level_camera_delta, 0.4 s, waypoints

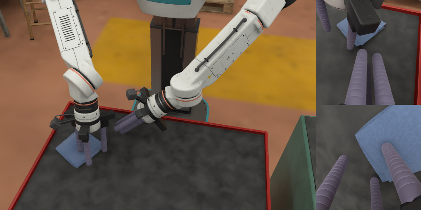R -199 785 556, -2 96 -28, -87 12 47, 67. L -116 751 626, -81 58 -9, -23 -18 96, 13. Camera 1766, 0 72 69, 100 0 0

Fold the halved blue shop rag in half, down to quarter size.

R497507503500498501491 L499501500
